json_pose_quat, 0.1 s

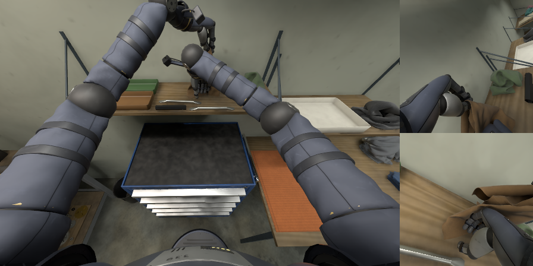R 684 9 1301, 3 0 -100, 97 -26 3, 27, tips 15 26 124, 21 68 125, 4 68 125, -13 68 122, -28 70 109. L 715 -38 1472, 27 -28 -92, -65 66 -39, 0, tips 14 -41 125, 22 -52 126, 4 -51 126, -13 -47 121, -28 -49 109. Base. Head 0 49. Camera 129 0 1648, 66 0 -75, 0 -100 0
{"right": {"position": [0.684, 0.009, 1.301], "rotation": [0.010, 0.793, 0.609, 0.009], "gripper": 0.027, "thumb": [0.015, 0.026, 0.124], "index": [0.021, 0.068, 0.125], "middle": [0.004, 0.068, 0.125], "ring": [-0.013, 0.068, 0.122], "little": [-0.028, 0.070, 0.109]}, "left": {"position": [0.715, -0.038, 1.472], "rotation": [0.075, -0.371, 0.908, -0.182], "gripper": 0.000, "thumb": [0.014, -0.041, 0.125], "index": [0.022, -0.052, 0.126], "middle": [0.004, -0.051, 0.126], "ring": [-0.013, -0.047, 0.121], "little": [-0.028, -0.049, 0.109]}, "base": [0.000, 0.000, 0.000], "head": [0.001, 0.849]}

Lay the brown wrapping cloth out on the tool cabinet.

{"right": {"position": [0.684, 0.011, 1.301], "rotation": [0.013, 0.809, 0.588, 0.012], "middle": [0.004, 0.068, 0.126]}, "left": {"position": [0.715, -0.039, 1.472], "thumb": [0.018, -0.066, 0.115], "index": [0.020, -0.038, 0.120], "middle": [0.005, -0.045, 0.122], "ring": [-0.013, -0.048, 0.121]}, "head": [0.001, 0.848]}
